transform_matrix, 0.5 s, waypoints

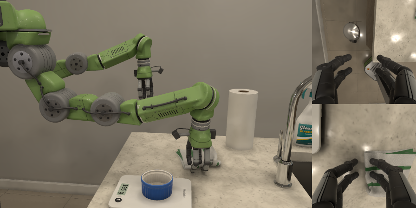R 478 -579 19, 9 15 -98, 50 85 17, 26, tips 19 -21 147, 18 21 147, -18 21 147, -18 -21 146. L 597 -129 156, 2 -10 -100, -71 -70 5, 59, tips 18 38 146, 18 -37 146, -18 -38 146, -18 38 146. Camera -165 -1172 456, 60 76 -25, 79 -62 0
right matrix: -0.862 0.498 0.090 0.478 0.506 0.850 0.147 -0.579 -0.003 0.173 -0.985 0.019; gripper: 0.026; thumb: 0.019 -0.021 0.147; index: 0.018 0.021 0.147; middle: -0.018 0.021 0.147; ring: -0.018 -0.021 0.146
left matrix: 0.700 -0.713 0.021 0.597 -0.709 -0.699 -0.096 -0.129 0.083 0.052 -0.995 0.156; gripper: 0.059; thumb: 0.018 0.038 0.146; index: 0.018 -0.037 0.146; middle: -0.018 -0.038 0.146; ring: -0.018 0.038 0.146

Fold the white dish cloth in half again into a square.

right matrix: -0.905 0.419 0.076 0.468 0.425 0.891 0.160 -0.598 -0.001 0.177 -0.984 0.019; thumb: 0.019 -0.022 0.147; ring: -0.018 -0.022 0.147
left matrix: 0.701 -0.713 0.021 0.597 -0.709 -0.699 -0.096 -0.129 0.083 0.052 -0.995 0.156; index: 0.018 -0.038 0.146
